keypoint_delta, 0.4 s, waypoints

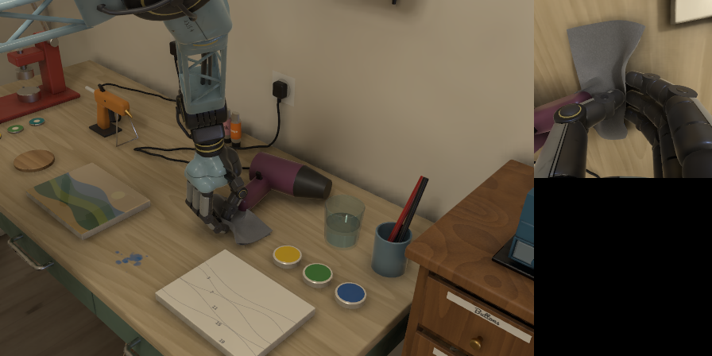R -85 760 1044, 10 99 7, -82 12 -55, 0, tips 0 -10 174, 30 11 177, 0 13 178, -30 11 177. Camera 1534, 1 53 85, 100 -2 0

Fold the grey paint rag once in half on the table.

R500501500497501498504500503t500504499i500501501m500488495r500501501
